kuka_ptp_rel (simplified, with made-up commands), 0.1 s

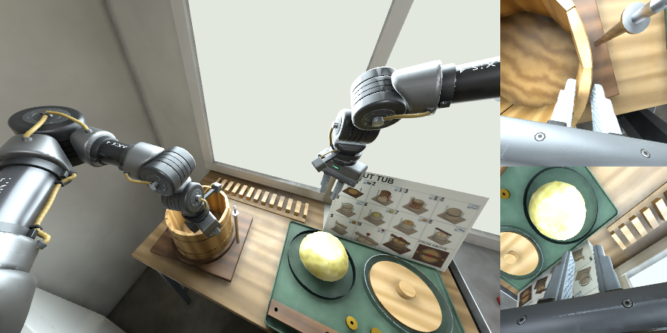R joints 130 22 -126 109 -60 29 -143, 500 -194 314, -1 -1 -100, 70 71 -1, 25. L joints 101 31 -107 134 -67 -14 -31, 429 156 179, 19 -17 -97, -67 -75 0, 20. Torso joints 754. Base. Camera 136 8 682, 78 7 -62, 9 -100 0

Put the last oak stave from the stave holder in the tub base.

L: GRIP(26.0)
